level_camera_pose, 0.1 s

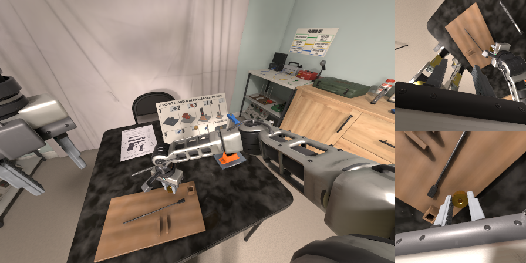R -112 529 292, 0 100 0, -93 0 38, 29. L -239 196 135, 0 100 0, 56 0 83, 50. Base. Camera 1285, 0 61 79, 100 0 0
R472632323500600500407500538029 L440549284500600500556500583050 B500500500

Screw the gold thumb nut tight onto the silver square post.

R472627323500600500407500536000
